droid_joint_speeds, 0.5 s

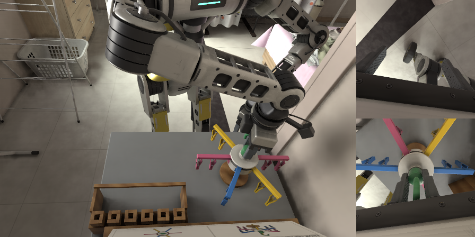R joints 100 16 -110 87 -79 73 17, 459 -35 945, 0 0 -100, 78 -62 0, 27. L joints 48 54 -118 107 -147 48 -81, 218 250 642, 0 0 -100, 26 -97 0, 110. Torso joints 435. Base. Camera 642 -372 1405, -57 34 -74, 43 90 7

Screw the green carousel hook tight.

[0.05, -0.02, -0.07, 0.00, 0.06, -0.05, 0.51, 0.80, 0.00, 0.00, 0.00, 0.00, 0.00, 0.00, 0.00, 0.00, -0.001, 0.000, 0.000, 0.000]
